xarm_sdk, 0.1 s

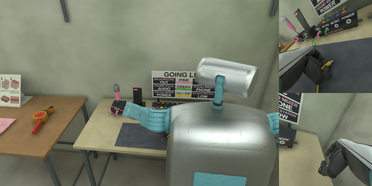R 467 -261 116, 31 15 -94, 80 -57 17, 11, tips 17 29 106, 17 66 108, 6 43 74. L 408 198 -3, 13 -12 -98, -72 -69 -1, 0, tips 18 -35 105, 19 -57 107, 7 -43 73. Base. Camera -622 170 967, 84 18 -51, 17 -98 -6
right.set_servo_cartesian([467.4, -260.8, 116.2, 169.7, -17.1, 57.7])
right.set_gripper_position(95)
right.move_thumb(17.2, 28.8, 106.1)
right.move_index(17.4, 65.8, 107.9)
right.move_middle(6.1, 43.3, 74.2)
left.set_servo_cartesian([407.6, 198.5, -2.9, -179.2, -10.2, -46.2])
left.set_gripper_position(0)
left.move_thumb(17.7, -35.0, 105.3)
left.move_index(18.6, -56.5, 107.1)
left.move_middle(6.6, -43.4, 72.6)
base.move(0.0, 0.0, 0.0)

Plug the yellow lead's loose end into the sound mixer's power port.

right.set_servo_cartesian([467.1, -260.9, 116.2, 169.6, -17.1, 57.7])
right.set_gripper_position(96)
right.move_thumb(17.0, 28.9, 106.2)
right.move_index(17.3, 65.4, 107.8)
right.move_middle(6.1, 43.6, 73.9)
left.set_servo_cartesian([407.6, 198.5, -2.9, -179.1, -10.2, -46.2])
left.move_thumb(19.4, -47.7, 98.1)
left.move_index(21.6, -44.5, 100.1)
left.move_middle(6.6, -43.4, 69.6)
